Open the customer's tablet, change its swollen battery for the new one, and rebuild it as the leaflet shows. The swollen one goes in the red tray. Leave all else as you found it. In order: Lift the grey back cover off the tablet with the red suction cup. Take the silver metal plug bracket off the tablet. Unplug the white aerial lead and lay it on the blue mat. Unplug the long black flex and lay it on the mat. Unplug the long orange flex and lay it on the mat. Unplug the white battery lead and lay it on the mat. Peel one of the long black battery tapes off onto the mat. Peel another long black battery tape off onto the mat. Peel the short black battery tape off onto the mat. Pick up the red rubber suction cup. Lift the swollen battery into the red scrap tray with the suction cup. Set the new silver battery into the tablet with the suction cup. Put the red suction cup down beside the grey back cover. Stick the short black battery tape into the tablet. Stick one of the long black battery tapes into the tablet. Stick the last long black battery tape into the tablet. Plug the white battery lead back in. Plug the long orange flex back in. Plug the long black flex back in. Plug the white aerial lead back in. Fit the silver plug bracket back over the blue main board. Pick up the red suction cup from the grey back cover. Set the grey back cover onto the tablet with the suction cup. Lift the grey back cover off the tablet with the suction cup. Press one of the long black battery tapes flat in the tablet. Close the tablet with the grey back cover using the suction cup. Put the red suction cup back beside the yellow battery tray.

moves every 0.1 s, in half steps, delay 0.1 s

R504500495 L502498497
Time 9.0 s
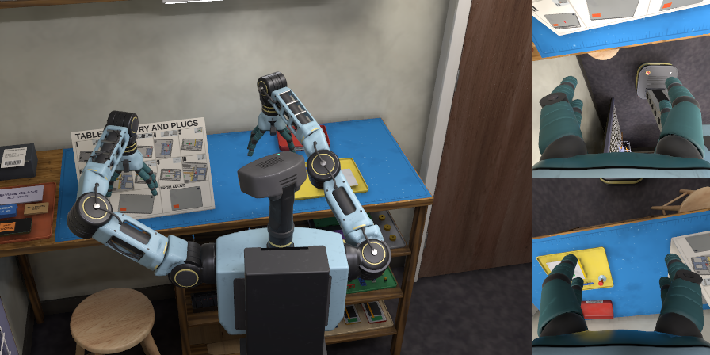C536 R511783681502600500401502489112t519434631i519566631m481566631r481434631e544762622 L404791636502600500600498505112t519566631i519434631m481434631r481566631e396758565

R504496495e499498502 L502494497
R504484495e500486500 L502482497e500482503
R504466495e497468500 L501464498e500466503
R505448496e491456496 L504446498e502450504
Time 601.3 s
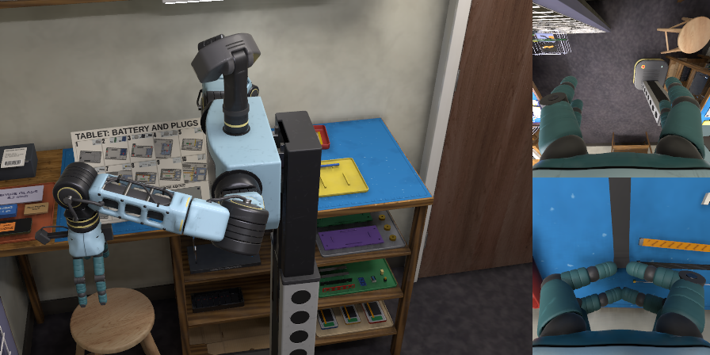C536 R489838776500600506404502471009t519488609i519513609m481506607r481495607e464725729 L421733488499600502484498599112t519566631i519434631m481434631r481566631e492699487

R504484488
R504482488
R504484488
R504482488499498502500
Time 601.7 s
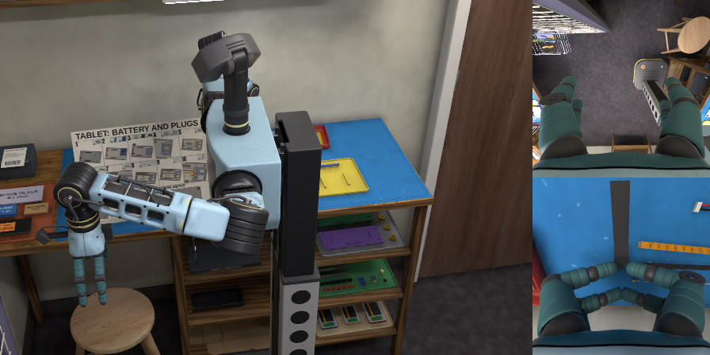C536 R489835774500600507404502471009t519488609i519513609m481506607r481495607e464721728 L421733488499600502484498599112t519566631i519434631m481434631r481566631e492699487

R504484488
R503484490
R503484490
R503484490498500499500
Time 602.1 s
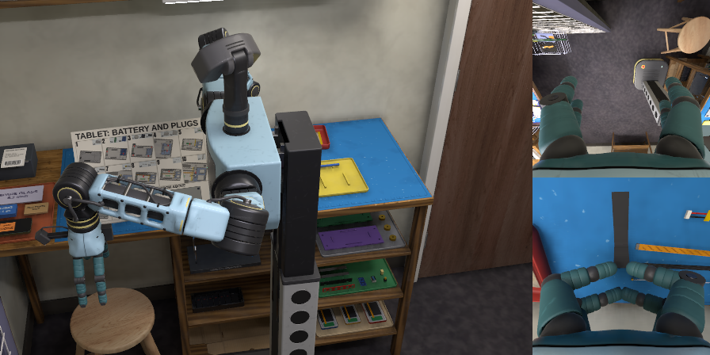C536 R489832772499600506405501470009t519488609i519513609m481506607r481495607e464718727 L421733488499600502484498599112t519566631i519434631m481434631r481566631e492699487

R503484490
R503484490
R503484490
R503484490
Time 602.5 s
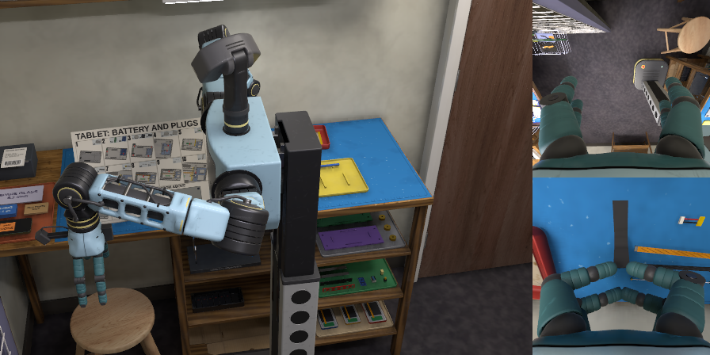C536 R490830771500600506405502470009t519488609i519513609m481506607r481495607e464716726 L421733488499600502484498599112t519566631i519434631m481434631r481566631e492699487

R504484488
R503484490
R503482490
R505482491
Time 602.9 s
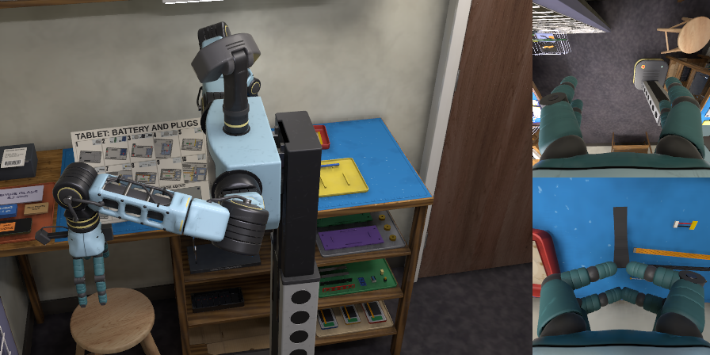C536 R490828769500600506405502470009t519488609i519513609m481506607r481495607e464713725 L421733488499600502484498599112t519566631i519434631m481434631r481566631e492699487

R506484489
R506484489
R503486490
R503484490
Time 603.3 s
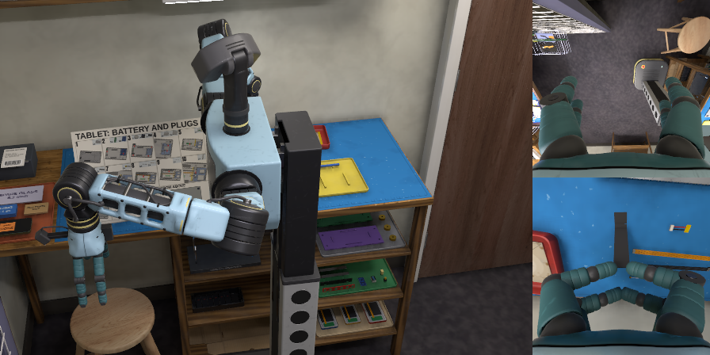C536 R491825768500600506405502470009t519488609i519513609m481506607r481495607e465710724 L421733488499600502484498599112t519566631i519434631m481434631r481566631e492699487

R503484490
R505484491
R505484491
R503484492
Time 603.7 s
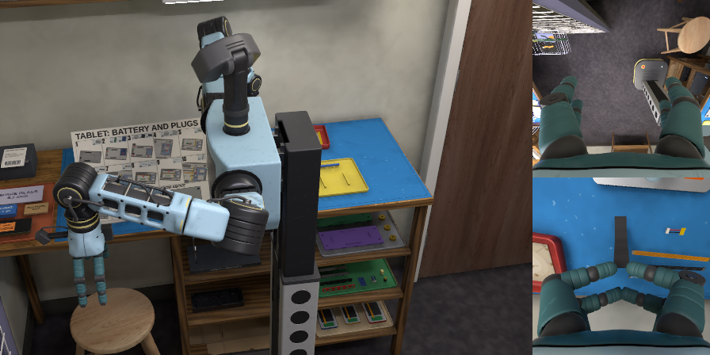C536 R491823766500600506405502470009t519488609i519513609m481506607r481495607e465707723 L421733488499600502484498599112t519566631i519434631m481434631r481566631e492699487

R502482494
R502482497
R501482498
R500482500
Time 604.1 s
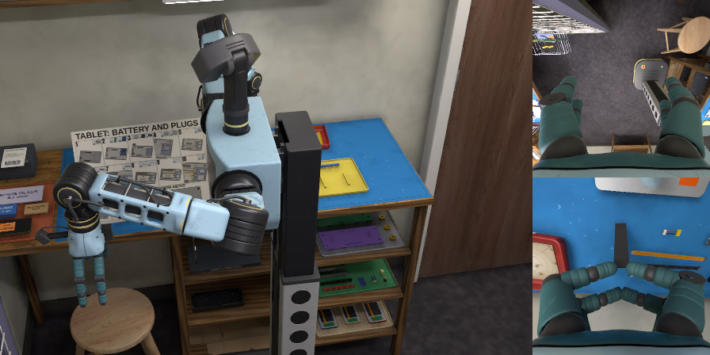C536 R491820766500600506405502470009t519488609i519513609m481506607r481495607e464705722 L421733488499600502484498599112t519566631i519434631m481434631r481566631e492699487

R500484500
R500484500
R502486501
R502488501
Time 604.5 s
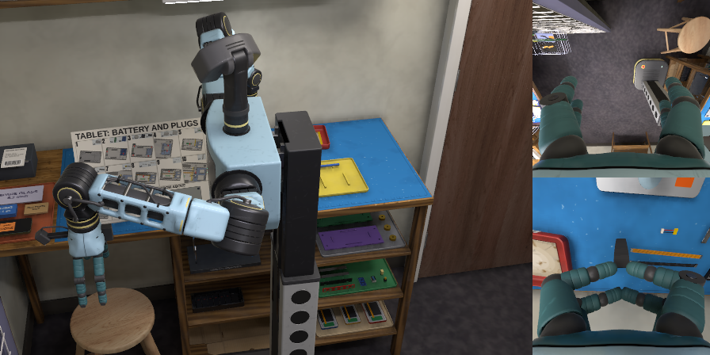C536 R491817766500600506405502470009t519488609i519513609m481506607r481495607e464703721 L421733488499600502484498599112t519566631i519434631m481434631r481566631e492699487

hold
hold
hold
hold
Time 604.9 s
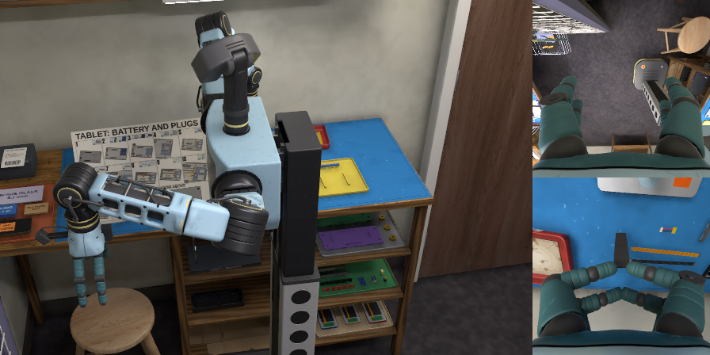C536 R491816766500600505405502470009t519488609i519513609m481506607r481495607e464703721 L421733488499600502484498599112t519566631i519434631m481434631r481566631e492699487

hold
R497492500
R493486500500498500500
R484482501500494500500
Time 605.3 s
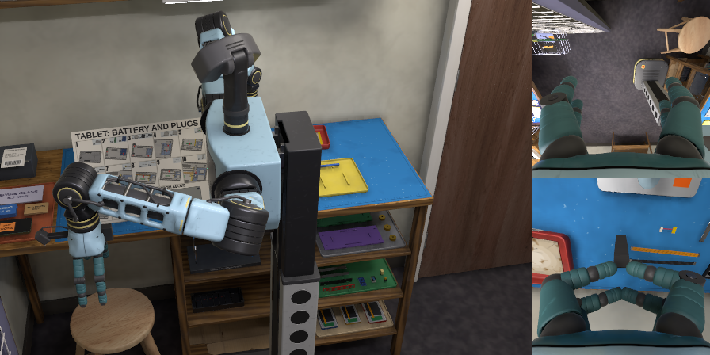C536 R491816766500600505405502470009t519488609i519513609m481506607r481495607e463702721 L421733488499600502484498599112t519566631i519434631m481434631r481566631e492699487

R477484500500488500500
R472486501502484501500
R468492498502480501500
R466494499500478500500
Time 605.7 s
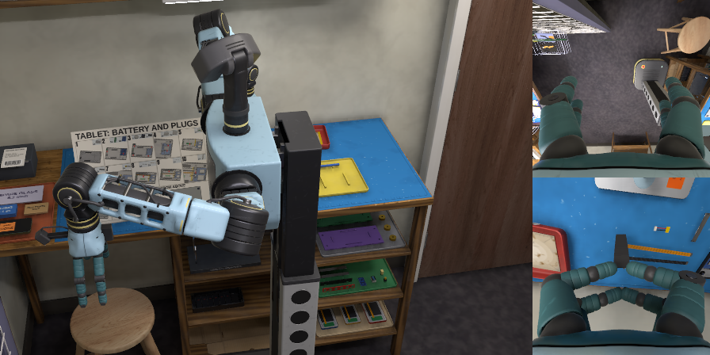C536 R486813766499600506407502462009t519488609i519513609m481506607r481495607e462700719 L421733488499600502484498599112t519566631i519434631m481434631r481566631e492699487

R466496499500478500500
R464498500500478500500
R464498500499478502500
R466498499499478502500
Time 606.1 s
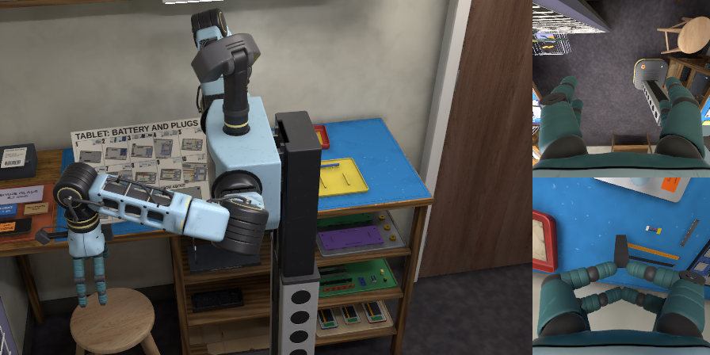C536 R480813767499600506413502451009t519488609i519513609m481506607r481495607e460699718 L421733488499600502484498599112t519566631i519434631m481434631r481566631e492699487

R464498498499478502500
R464498498500478500500
R461498498502478501500
R461500498502478501500
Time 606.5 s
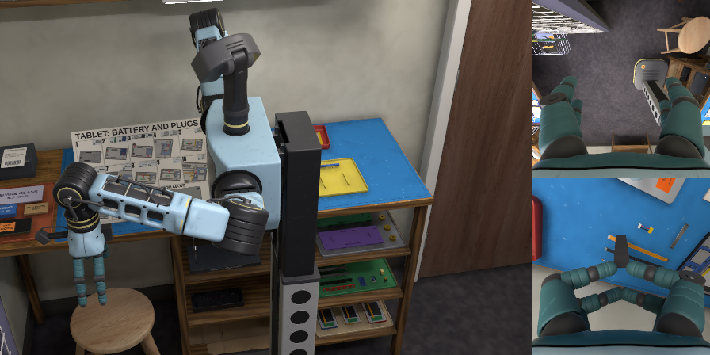C536 R474812767498600505419502442009t519488609i519513609m481506607r481495607e459699717 L421733488499600502484498599112t519566631i519434631m481434631r481566631e492699487

R461500498500480500500
R460500497500480500500
R461498498500478500500
R460498497499478502500
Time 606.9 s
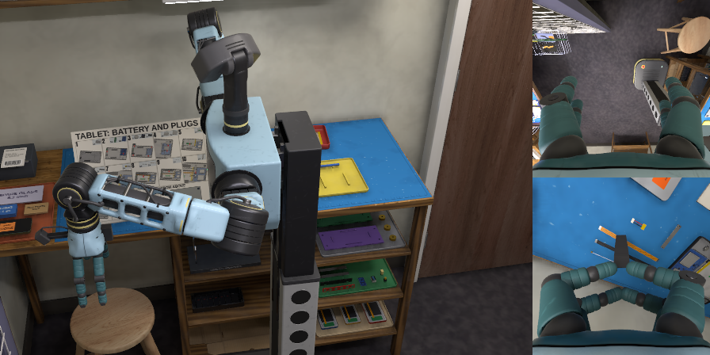C536 R467812767498600505426502432009t519488609i519513609m481506607r481495607e457698717 L421733488499600502484498599112t519566631i519434631m481434631r481566631e492699487

R461498498499478502500
R460498497500478500500
R461498498502478501500
R461500498502478501500
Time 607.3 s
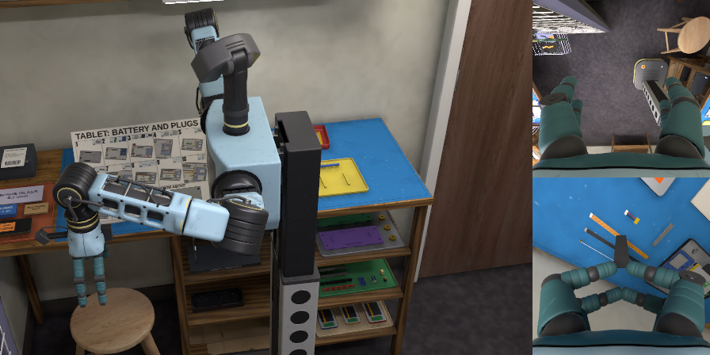C536 R460812767497600505436502423009t519488609i519513609m481506607r481495607e455698716 L421733488499600502484498599112t519566631i519434631m481434631r481566631e492699487

R461500498502480501500
R462500496500480500500
R462498496500478500500
R461498495499478502500
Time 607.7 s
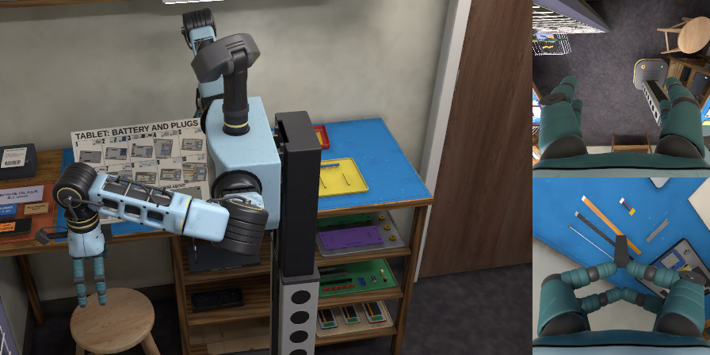C536 R452812767496600504447502416009t519488609i519513609m481506607r481495607e453698716 L421733488499600502484498599112t519566631i519434631m481434631r481566631e492699487

R461498498499478502500
R461500498500478500500
R461500498500478500500
R461500498500478500500
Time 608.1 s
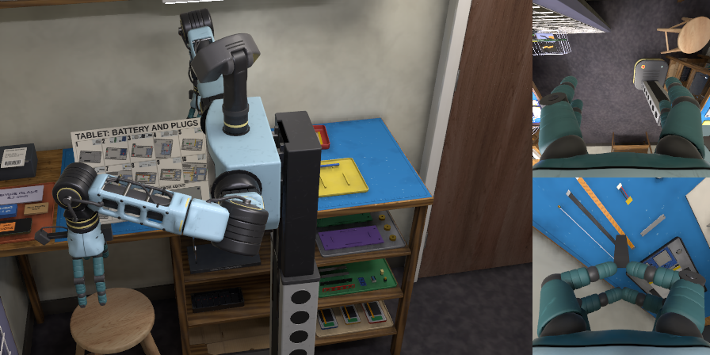C536 R446812767496600504456502410009t519488609i519513609m481506607r481495607e451699715 L421733488499600502484498599112t519566631i519434631m481434631r481566631e492699487

R461498498502480501500
R460498497502480501500
R460498497500480503500
R461498498499478502500
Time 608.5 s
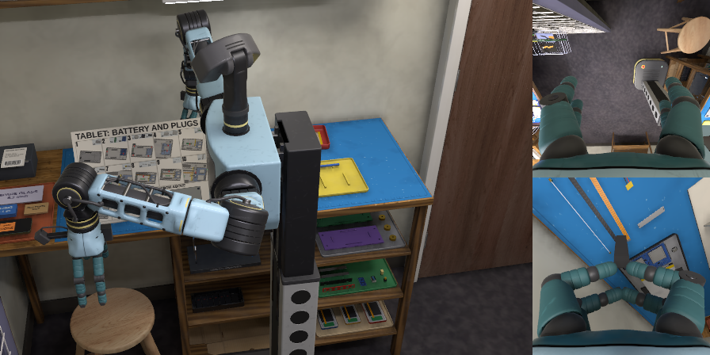C536 R439812767495600504467502406009t519488609i519513609m481506607r481495607e449699715 L421733488499600502484498599112t519566631i519434631m481434631r481566631e492699487

R461500498500480500500
R461500498500482500500
R462500496500484500500
R461500495499484502500
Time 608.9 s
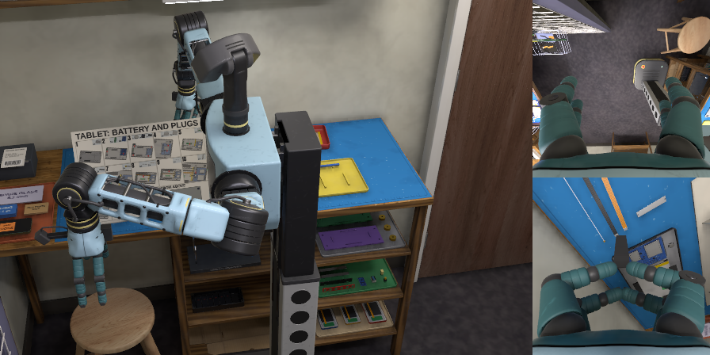C536 R432812767495600503478502402009t519488609i519513609m481506607r481495607e447701715 L421733488499600502484498599112t519566631i519434631m481434631r481566631e492699487

R461500495500484500500
R461500495502484501500
R461500495502486501500
R462500496502486501500
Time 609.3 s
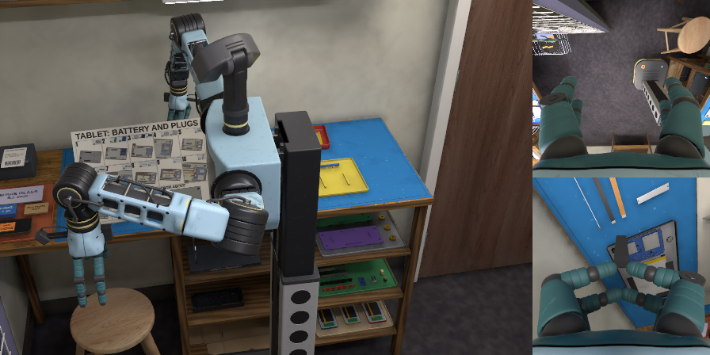C536 R424813766495600502488502401009t519488609i519513609m481506607r481495607e445702715 L421733488499600502484498599112t519566631i519434631m481434631r481566631e492699487

R462500496499486502500
R462500496499484502500
R462498496500484500500
R460498497502484501500
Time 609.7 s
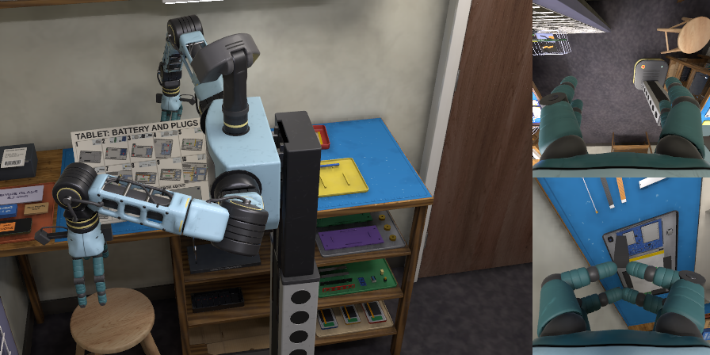C536 R418813766494600502496501400009t519488609i519513609m481506607r481495607e443704715 L421733488499600502484498599112t519566631i519434631m481434631r481566631e492700487

R461498495502484501500
R461498495500486500500
R461498495500486500500
R460500497500486500500
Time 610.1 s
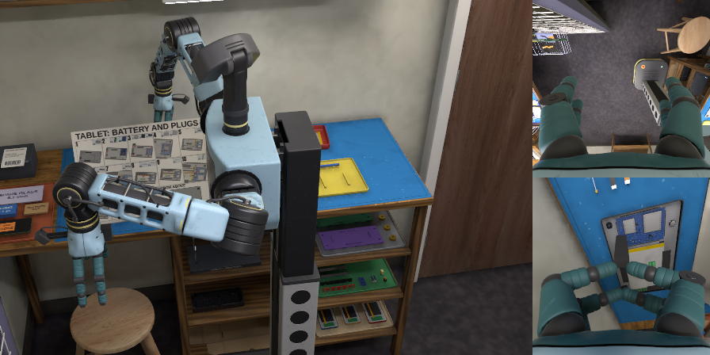C536 R410813765494600501504502400009t519488609i519513609m481506607r481495607e440705714 L421733488499600502484498599112t519566631i519434631m481434631r481566631e492700487

R461500498499484502500
R461500498500484503500
R462498496500484503500
R464498498502486501500
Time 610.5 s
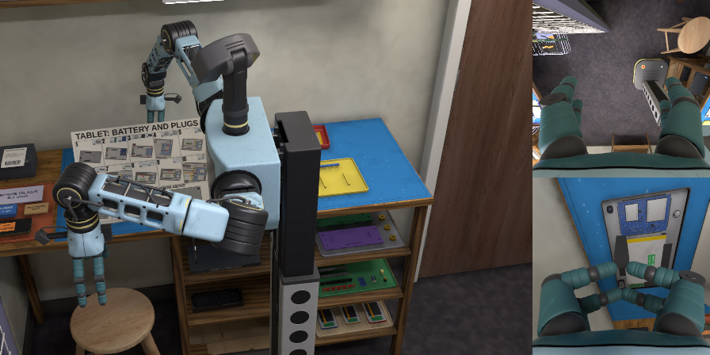C536 R403813765494600501513501401009t519488609i519513609m481506607r481495607e438708715 L421733488499600502484498599112t519566631i519434631m481434631r481566631e492700487

R468498496500488500500
R472498496500490500500
R477498497500492500500
hold
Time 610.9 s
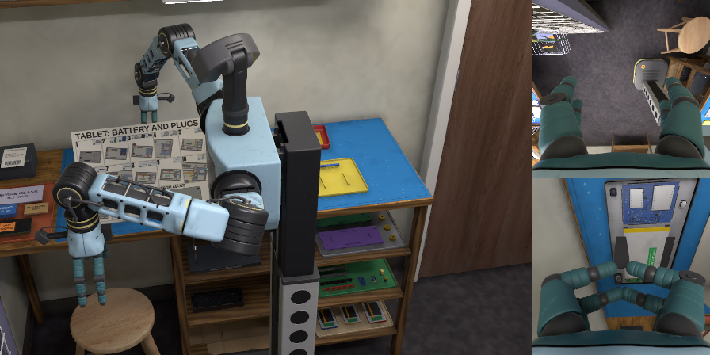C536 R398813765494600500520501402009t519488609i519513609m481506607r481495607e436710715 L421733488499600502484498599112t519566631i519434631m481434631r481566631e492700487

hold
hold
R501498498
hold
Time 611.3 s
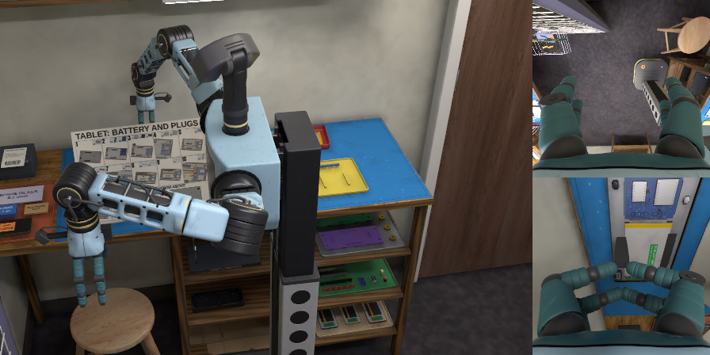C536 R396813765494600500522502402009t519488609i519513609m481506607r481495607e436711715 L421733488499600502484498599112t519566631i519434631m481434631r481566631e492700487

hold
hold
hold
hold
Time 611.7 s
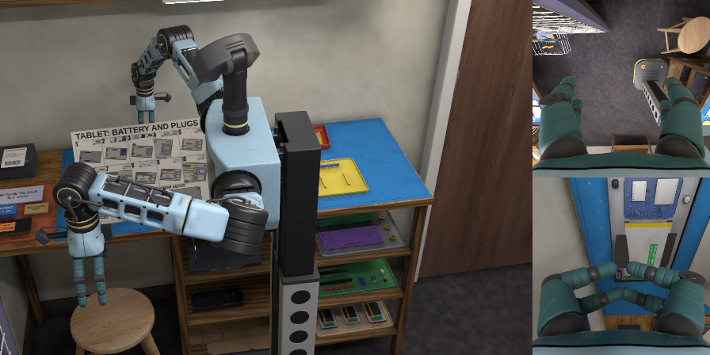C536 R396813765494600500522502402009t519488609i519513609m481506607r481495607e436711715 L421733488499600502484498599112t519566631i519434631m481434631r481566631e492700487

R502502497500498500500
R502506497
R502510497
R502510497
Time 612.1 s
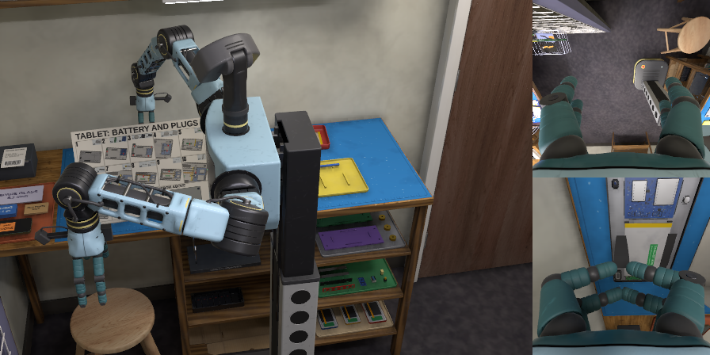C536 R396814764494600500522502403009t519488609i519513609m481506607r481495607e436711715 L421733488499600502484498599112t519566631i519434631m481434631r481566631e492700487

R501512498
R501512498502498501500
R500512497
R497510498
